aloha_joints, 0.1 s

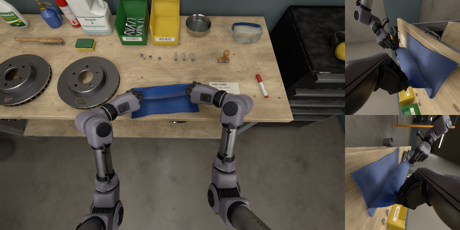R joints 12 -8 114 43 -81 -110, 567 -88 95, 82 20 -54, -20 98 7, 0, tips 15 37 125, 21 53 126, 5 51 126, -12 43 56, -28 40 51. L joints 2 0 125 40 -71 -99, 532 162 96, 85 -1 -53, -3 100 -8, 0, tips 13 -36 125, 21 -51 126, 5 -51 125, -12 -43 56, -28 -40 51. Torso joints 492. Base. Camera 216 0 679, 36 0 -93, 0 -100 0
[0.041, -0.003, 2.187, 0.700, -1.244, -1.734, 0.00, 0.013, -0.036, 0.125, 0.021, -0.051, 0.126, 0.005, -0.051, 0.125, -0.012, -0.043, 0.056, -0.028, -0.040, 0.051, 0.217, -0.138, 1.988, 0.756, -1.409, -1.919, 0.00, 0.015, 0.037, 0.125, 0.021, 0.053, 0.126, 0.005, 0.051, 0.126, -0.012, 0.043, 0.056, -0.028, 0.040, 0.051, 0.492, 0.000, 0.000, 0.000]

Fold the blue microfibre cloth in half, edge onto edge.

[-0.112, 0.002, 2.224, 0.768, -1.097, -1.899, 0.00, 0.016, -0.050, 0.120, 0.020, -0.042, 0.123, 0.005, -0.045, 0.123, -0.012, -0.043, 0.056, -0.027, -0.040, 0.051, 0.073, -0.107, 2.043, 0.849, -1.285, -2.065, 0.00, 0.017, 0.049, 0.120, 0.020, 0.046, 0.123, 0.005, 0.046, 0.123, -0.012, 0.043, 0.056, -0.027, 0.039, 0.051, 0.492, 0.000, 0.000, 0.000]
